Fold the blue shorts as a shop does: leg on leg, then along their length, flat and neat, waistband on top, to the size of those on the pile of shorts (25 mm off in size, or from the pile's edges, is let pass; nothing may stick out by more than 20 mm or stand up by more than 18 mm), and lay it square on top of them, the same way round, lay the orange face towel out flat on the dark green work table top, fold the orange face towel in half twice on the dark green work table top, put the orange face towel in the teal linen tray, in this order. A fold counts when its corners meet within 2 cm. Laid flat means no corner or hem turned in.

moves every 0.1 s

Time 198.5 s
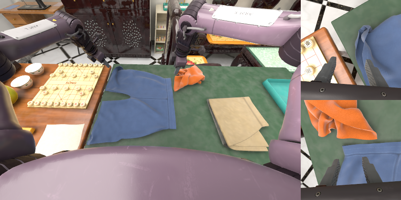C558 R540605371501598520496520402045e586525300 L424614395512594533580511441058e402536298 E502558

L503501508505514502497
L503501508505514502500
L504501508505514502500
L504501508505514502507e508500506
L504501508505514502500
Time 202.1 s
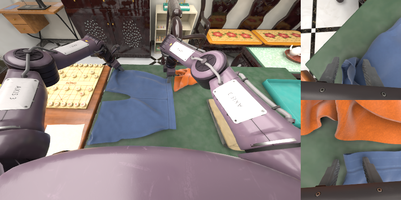C558 R534640383500600500503500400046e548553309 L445634409526588539560516422047e417551308 E502558

hold
hold
hold
R501501496500500500495 L501499498500500500493
hold
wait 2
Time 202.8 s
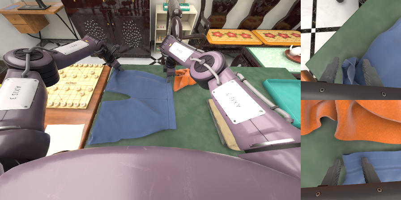C558 R534640383501600500503500400041e547554309 L445634409526588539560516422047e417551308 E502558

hold
hold
R501501496500500501494 L501499498500500500495
hold
R502500497501500500497
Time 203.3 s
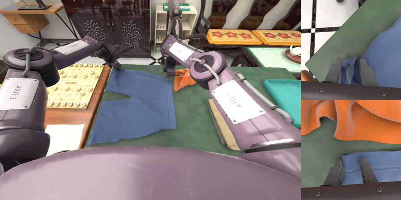C558 R534640383500600500503500400035e547554309 L445634409526588539560516422035e417551308 E502558

hold
R502501497500500500496 L500499499500500500494
hold
L501499498
hold
